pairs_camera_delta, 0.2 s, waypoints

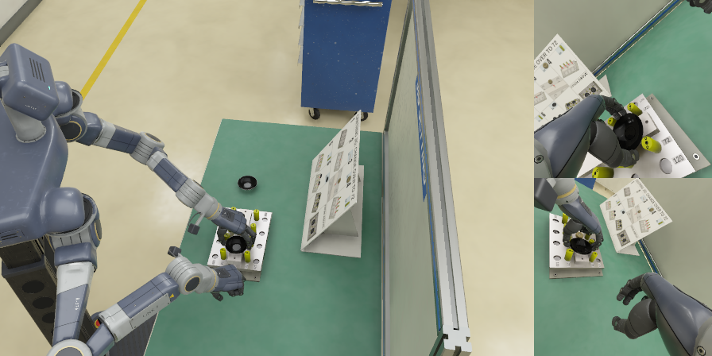R -109 310 1425, 2 69 72, 79 -45 42, 28, tips 14 25 125, 24 68 125, 7 68 125, -10 40 66, -22 39 59. L -95 204 1641, 8 69 72, -98 -6 17, 65, tips 16 -6 124, 24 -86 126, 6 -86 126, -10 -41 59, -22 -41 53. Base. Camera 1394, -2 -69 -72

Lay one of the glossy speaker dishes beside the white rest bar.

R: position x=+0 y=+0 z=+0 thumb thumb_x=+0 thumb_y=+0 thumb_z=+0 index index_x=+0 index_y=+0 index_z=+0 middle middle_x=+0 middle_y=+0 middle_z=+0 ring ring_x=+0 ring_y=+0 ring_z=+0 little little_x=+0 little_y=+0 little_z=+0 | L: position x=+0 y=+0 z=+0 grip=+6 thumb thumb_x=+0 thumb_y=+4 thumb_z=+0 index index_x=+0 index_y=-4 index_z=+0 middle middle_x=+0 middle_y=-4 middle_z=+0 ring ring_x=+0 ring_y=+0 ring_z=+0 little little_x=+0 little_y=+0 little_z=+0 | base forward=+0 left=+0 turn_left=+0.0
